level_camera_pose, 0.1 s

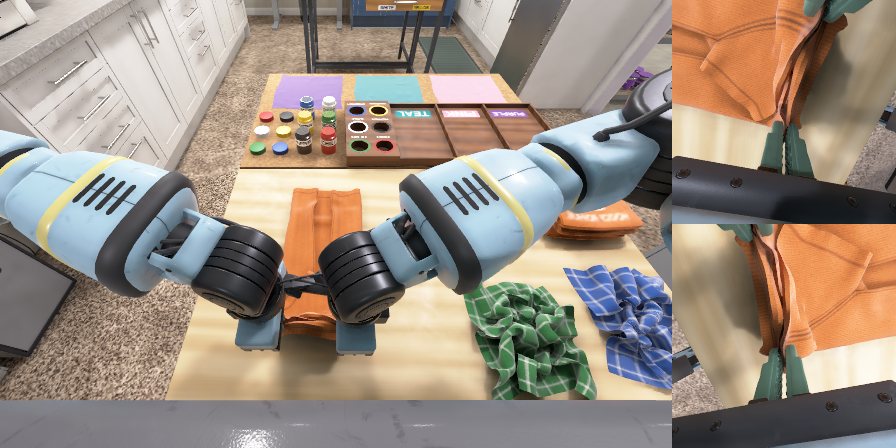R 25 459 137, 0 100 6, 0 -6 100, 6. L -97 456 141, 0 100 6, 0 6 -100, 5. Base. Head 0 53. Camera 1274, 0 80 61, 100 0 0
R506615284500600506500494600006 L476614285500600506500506400005 B500500500 E500500

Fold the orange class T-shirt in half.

R506610290500600505500495600008 L476609290500600505500505400002
